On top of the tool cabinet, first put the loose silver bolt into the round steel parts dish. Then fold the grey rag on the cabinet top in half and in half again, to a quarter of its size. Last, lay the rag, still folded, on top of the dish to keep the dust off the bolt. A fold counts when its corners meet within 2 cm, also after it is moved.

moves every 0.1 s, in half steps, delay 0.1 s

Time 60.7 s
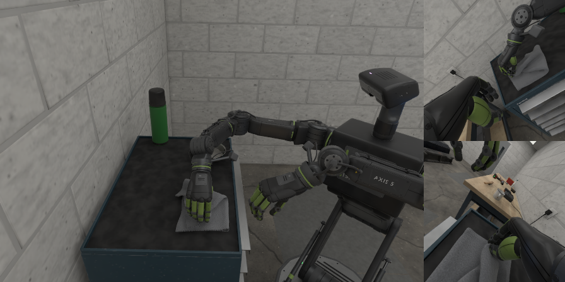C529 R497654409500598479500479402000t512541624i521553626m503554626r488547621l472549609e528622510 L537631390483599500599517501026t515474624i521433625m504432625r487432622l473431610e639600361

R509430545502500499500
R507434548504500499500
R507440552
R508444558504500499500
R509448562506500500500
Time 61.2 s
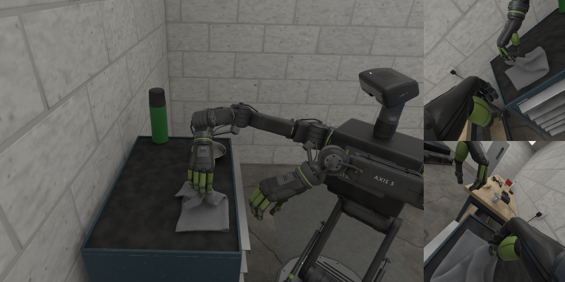C529 R498637422500598480500480402000t512541624i521553626m503554626r488547621l472549609e530618518 L537631390483599500599517501026t515474624i521433625m504432625r487432622l473431610e639600361

R508456566506500500500e513484532
R510464570506498500500
R511480574506498498500
R511496576506500498500
R513510575506500500500
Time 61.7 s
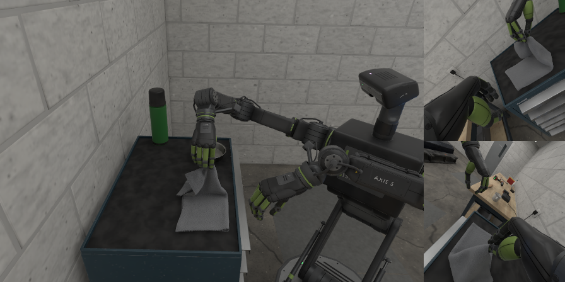C529 R499627440500599485500485401000t512541624i521553626m503554626r488547621l472549609e534616527 L537631390483599500599517501026t515474624i521433625m504432625r487432622l473431610e639600361

R515522573506500500500
R515534566506500500500
R516542562506500500500
R515546558506500498500
R510550555506500498500
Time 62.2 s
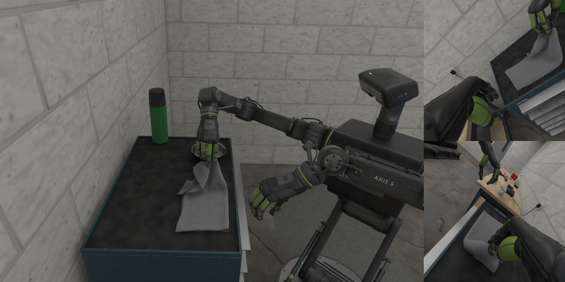C529 R502635460500600491500491400000t512541624i521553626m503554626r488547621l472549609e540623541 L537631390483599500599517501026t515474624i521433625m504432625r487432622l473431610e639600361

R505554553
R499554548504500501500
R495548541
R492542531
R490536524
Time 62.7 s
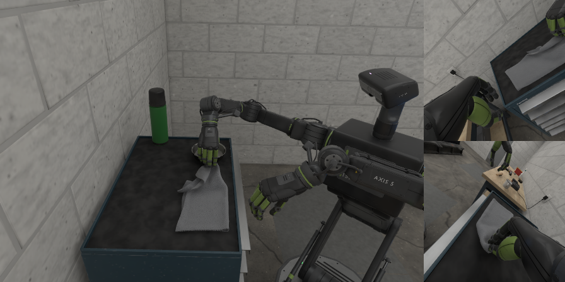C529 R502649473500600494500494400000t512541624i521553626m503554626r488547621l472549609e547628551 L537631390483599500599517501026t515474624i521433625m504432625r487432622l473431610e639600361

R493530519
R497516511
hold
hold
hold
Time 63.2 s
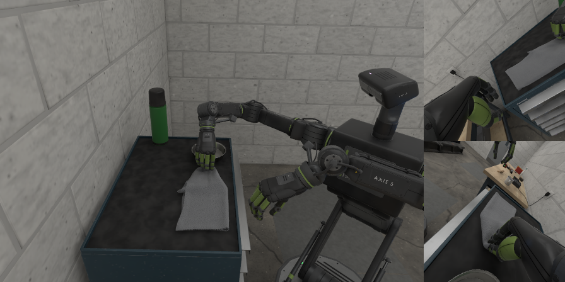C529 R500656477500600494500494400000t512541624i521553626m503554626r488547621l472549609e549630553 L537631390483599500599517501026t515474624i521433625m504432625r487432622l473431610e639600361

hold
Rt507535482i497477489
Rt505524489i498485494m501494496r499505501l499505501
Rt503502497i499504499m501506498r500510500l499512501
Rt502486500i499513499m500514499r499520500l500518500
Rt504483501i500516500m500513500r500517501
Rt502483501i500514499r500511500l501506499
Rt500493500i500505499l501505499
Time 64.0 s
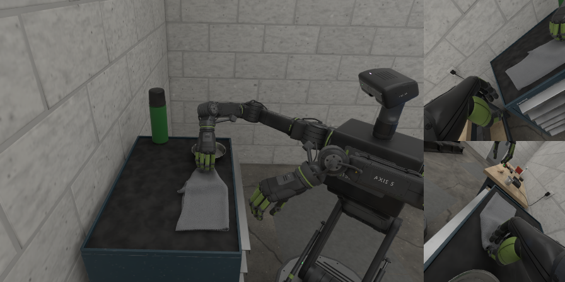C529 R500656477500600495500495400019t515531624i521564626m504566625r487565622l472566610e549630553 L537631390483599500599517501026t515474624i521433625m504432625r487432622l473431610e639600361

Rt500499500
Ri500499500
Rm500499500
hold
hold
R493466491500502500500t500499500i500501500m500501500r500501500l500501500
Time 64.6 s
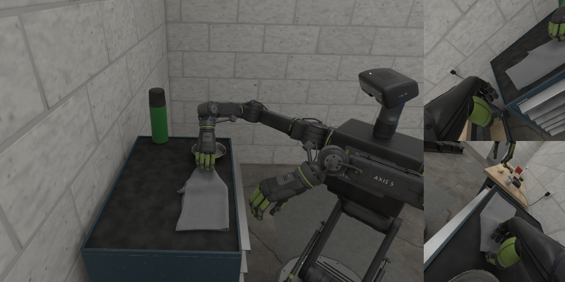C529 R500656477500600495500495400028t515525624i521569625m504568625r487568622l473571609e549630553 L537631390483599500599517501026t515474624i521433625m504432625r487432622l473431610e639600361

R481438478500504500500
R463448459500510500500
R447478444500514500500
R438492437500516500500e460474441
R439498438501516502500e459472437
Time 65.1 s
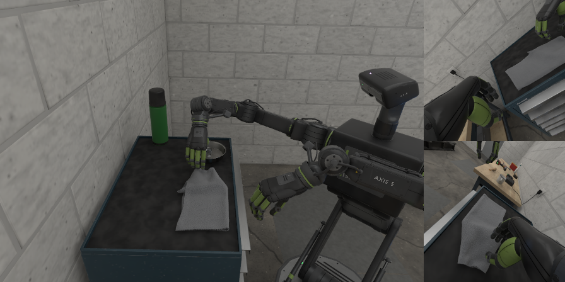C529 R490647468500600494492494400030t515524624i521569625m504569625r487569622l473571609e542626544 L537631390483599500599517501026t515474624i521433625m504432625r487432622l473431610e639600361

R443502446501512502500e466476439
R449510454501508502500
R456512463
R466514470
R483510484
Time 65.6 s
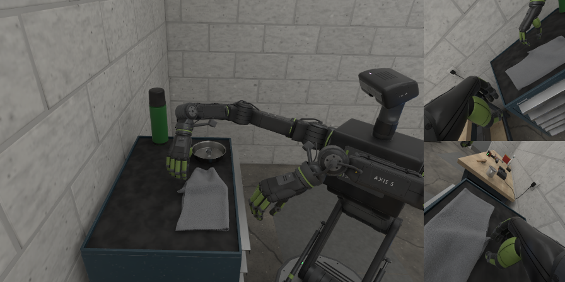C529 R476650455500600495484495401030t515524624i521569625m504569625r487569622l473572609e533621529 L537631390483599500599517501026t515474624i521433625m504432625r487432622l473431610e639600361

R496502495
hold
hold
hold
hold
R501508489500498500500t500498500i500502500m500502500r500502500l500502500
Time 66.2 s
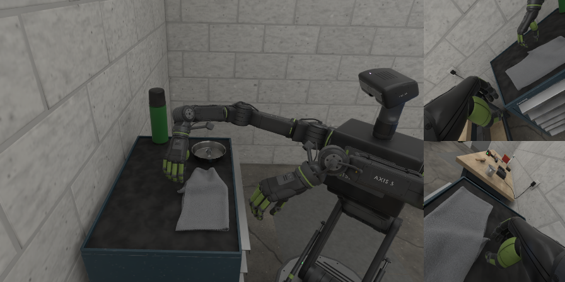C529 R474651453499600495484495401030t515524624i521569625m504569625r487569622l473572609e532621526 L537631390483599500599517501026t515474624i521433625m504432625r487432622l473431610e639600361

R501520481500496500500
R500526479500496500500
R502524485
R504524491500498500500
R503522497
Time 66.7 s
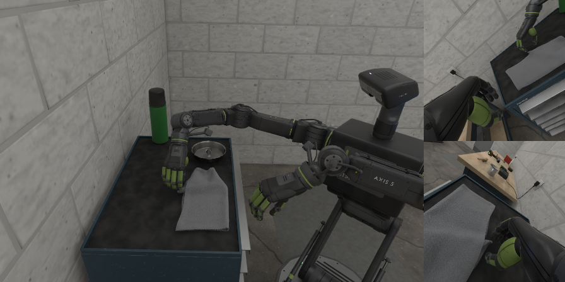C529 R473656449500600495486495401034t515522624i521571625m504571625r487571622l472573609e531622523 L537631390483599500599517501026t515474624i521433625m504432625r487432622l473431610e639600361

R502520499
R504518501
R504510501
hold
hold
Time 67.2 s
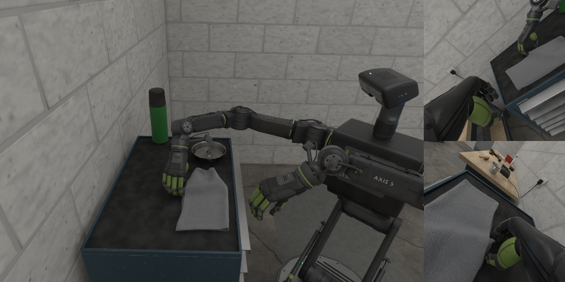C529 R474662449500600495487495401034t515522624i521571625m504571625r487571622l472573609e531624524 L537631390483599500599517501026t515474624i521433625m504432625r487432622l473431610e639600361

hold
Rt500506500i500496500m500495500r500495500l500495500
hold
Ri500496500m500494500r500495500l500495500
Rt500504500i500496500m500494500r500495500l500495500
Rt500504500i500496500m500494500r500495500l500495500
Rt500504500i500496500m500494500r500495500l500495500
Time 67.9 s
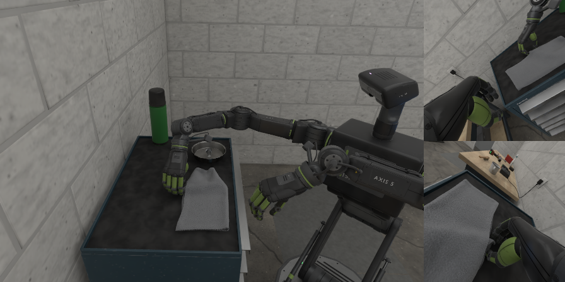C529 R474662449500600495487495401022t515528624i521567625m504564626r487565622l472567609e531624524 L537631390483599500599517501026t515474624i521433625m504432625r487432622l473431610e639600361

Rt500504500i500496500m500494500r500494500l500495500
Rt500504500i500496500m500494500r500494500l500495500
Rt500504500i500496500m500494500r500494500l500495500
Rt500505500i500496500m500494499r501494500l500495500
Rt500505500i500496500m500494499r501494500l500495500
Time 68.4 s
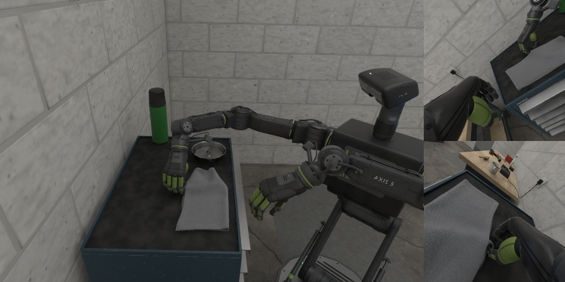C529 R474662449500600495487495401008t515535624i521560625m504555626r487556622l472559609e531624524 L537631390483599500599517501026t515474624i521433625m504432625r487432622l473431610e639600361

Rt500505500i500495500m500494500r500494500l501495500
Rt500505500i500495500r500494500l501495500
Rt500507500i500495500l500495500
Rt500508499i500494500l500496500
Ri500493499
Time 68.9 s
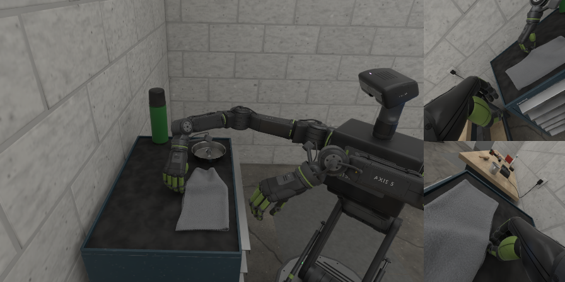C529 R474662449500600495487495401000t515538626i521555626m503549627r488547622l472551609e531624524 L537631390483599500599517501026t515474624i521433625m504432625r487432622l473431610e639600361

Rt499503499i500491498
Rt501517494i499490496m501494497
Rt502530487i498484493m501491495
Rt504541480i498478490m501490494
Rt504538480
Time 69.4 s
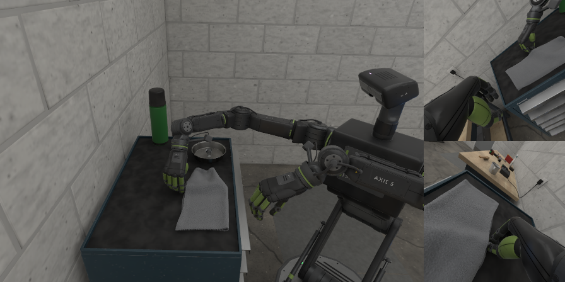C529 R474662449500600495487495401000t515541625i521554627m504544624r488546622l472549609e531624524 L537631390483599500599517501026t515474624i521433625m504432625r487432622l473431610e639600361

Ri499476489
hold
hold
R495490510
R486482523
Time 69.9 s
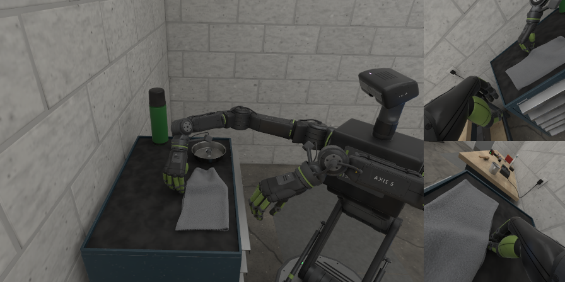C529 R474662449500600495487495401000t517544625i523555627m507543623r488546622l472549609e531624524 L537631390483599500599517501026t515474624i521433625m504432625r487432622l473431610e639600361

R486478531500502500500
R488478532501502502500
R491480536501504502500
R496484537
R498486538500502500500
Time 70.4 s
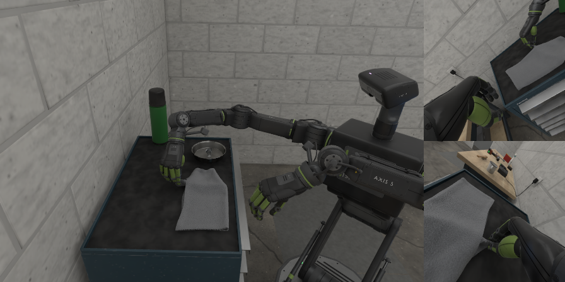C529 R469657457499600495485495401000t517544625i523555627m506543623r488546622l472549609e532623525 L537631390483599500599517501026t515474624i521433625m504432625r487432622l473431610e639600361

R503488539500502500500
R505492540
R507494540
R507496540
R509496537
